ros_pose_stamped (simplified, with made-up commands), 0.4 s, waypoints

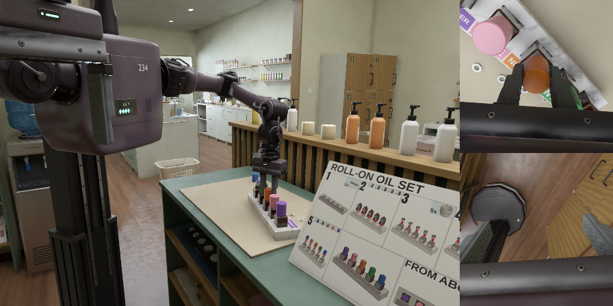R 402 -401 426, 0 0 -100, 0 -100 0, 110. L 367 371 106, 0 0 -100, -98 21 0, 30. Base. Camera 666 -571 478, -42 88 -23, 90 43 -1
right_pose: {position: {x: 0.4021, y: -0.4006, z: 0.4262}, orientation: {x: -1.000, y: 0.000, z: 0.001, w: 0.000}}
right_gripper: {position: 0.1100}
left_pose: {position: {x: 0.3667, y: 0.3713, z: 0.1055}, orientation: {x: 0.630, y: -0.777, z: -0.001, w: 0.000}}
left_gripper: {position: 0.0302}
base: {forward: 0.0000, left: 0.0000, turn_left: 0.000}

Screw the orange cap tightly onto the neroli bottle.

right_pose: {position: {x: 0.4023, y: -0.4005, z: 0.4263}, orientation: {x: -1.000, y: 0.000, z: 0.000, w: 0.000}}
left_pose: {position: {x: 0.3668, y: 0.3712, z: 0.1050}, orientation: {x: 0.613, y: -0.790, z: -0.001, w: 0.001}}
left_gripper: {position: 0.0452}
